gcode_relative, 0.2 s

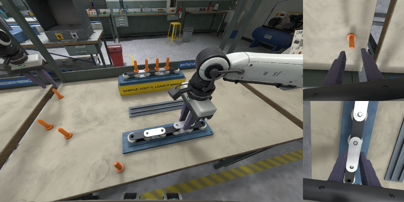R 375 -137 80, 0 0 -100, 98 21 0, 28. L 610 580 102, 23 11 -97, -43 90 0, 38. Base. Camera 150 0 449, 69 0 -72, 0 -100 0

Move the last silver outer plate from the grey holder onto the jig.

T1 G91 G1 X-0.1 Y-0.1 Z-2.7 A0.0 B0.0 C0.0 S17.1
